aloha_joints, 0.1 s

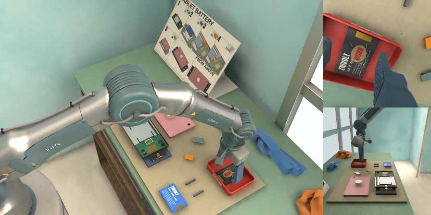R joints 35 62 70 9 51 -26, 600 -365 870, 4 13 -99, 26 96 13, 64. Torso joints 255. Base. Camera -26 -591 1885, 52 40 -75, 61 -80 -1
[0.617, 1.076, 1.222, 0.164, 0.887, -0.459, 0.72, 0.255, 0.000, 0.000, 0.000]

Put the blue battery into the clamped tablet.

[0.624, 1.024, 1.312, 0.155, 0.881, -0.630, 0.76, 0.255, 0.000, 0.000, 0.000]
